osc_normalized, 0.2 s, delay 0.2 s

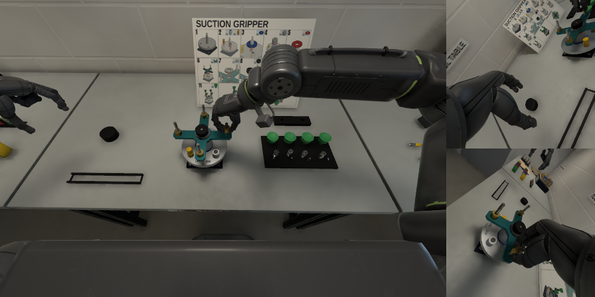R 414 -5 144, 4 -1 -100, 26 96 0, 11, tips 13 25 105, 20 47 105, 6 49 106, -8 36 48, -18 35 44. L 381 400 222, 0 0 -100, -91 42 0, 64, tips 12 -1 105, 20 -78 105, 5 -78 105, -9 -34 56, -18 -33 50. Base. Head 0 57. Camera 122 2 493, 54 0 -84, 0 -100 0

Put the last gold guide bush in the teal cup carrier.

[-0.001, 0.000, -0.031, 0.000, 0.000, 0.000, 1.00, 0.000, 0.000, 0.000, 0.000, 0.000, 0.000, 0.000, 0.000, 0.000, 0.000, 0.000, 0.000, 0.000, 0.000, 0.000, 0.000, 0.000, 0.000, 0.000, 0.000, 0.000, -0.60, 0.000, 0.000, 0.000, 0.000, 0.000, 0.000, 0.000, 0.000, 0.000, 0.000, 0.000, 0.000, 0.000, 0.000, 0.000, 0.000, 0.000, 0.000, 0.000, 0.000]
